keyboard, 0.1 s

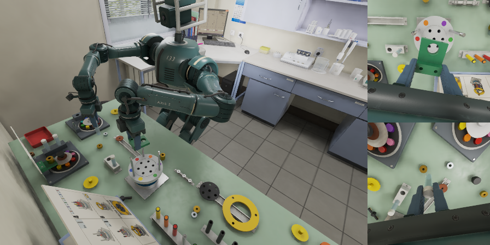R -382 585 674, 1 100 0, -9 0 100, 18. L -148 491 471, 0 100 -1, 60 0 -80, 48. Base. Camera 739, 4 63 77, 100 -7 0

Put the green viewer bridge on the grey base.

R> x18 L> x6 B 2 -16 -2.0
